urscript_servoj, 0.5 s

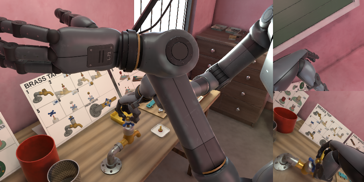R joints 24 18 -46 102 -6 -99 82, 549 -82 169, 0 2 -100, 84 -54 -2, 7, tips 17 29 108, 25 61 109, 6 44 75, -13 40 67. L joints 26 13 -8 123 -33 -60 128, 621 245 625, 93 -33 17, -33 -94 -2, 96, tips 17 13 122, 29 -106 123, 6 -107 125, -18 -107 121. Torso joints 783. Base. Camera 408 544 721, 14 -82 -55, -98 -17 0
servoj([0.4206, 0.3201, -0.8061, 1.7756, -0.1026, -1.7233, 1.4293]) # right
rq_move(238) # right
set_thumb([0.017, 0.029, 0.108]) # right
set_index([0.025, 0.061, 0.109]) # right
set_middle([0.006, 0.044, 0.075]) # right
set_ring([-0.013, 0.040, 0.067]) # right
servoj([0.4532, 0.2331, -0.1393, 2.1421, -0.5804, -1.0519, 2.2342]) # left
rq_move(0) # left
set_thumb([0.017, 0.013, 0.122]) # left
set_index([0.029, -0.106, 0.123]) # left
set_middle([0.006, -0.107, 0.125]) # left
set_ring([-0.018, -0.107, 0.121]) # left
set_torso([0.783])
set_base([0.000, 0.000, 0.0000])

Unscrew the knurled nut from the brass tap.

servoj([0.4492, 0.2273, -0.7970, 1.6832, -0.1725, -1.8506, 1.5745]) # right
rq_move(255) # right
set_thumb([0.018, 0.033, 0.105]) # right
set_index([0.025, 0.054, 0.106]) # right
set_middle([0.006, 0.044, 0.072]) # right
set_ring([-0.013, 0.040, 0.064]) # right
servoj([0.4507, 0.2339, -0.1377, 2.1444, -0.5782, -1.0501, 2.2339]) # left
set_base([0.000, 0.000, 0.0001])
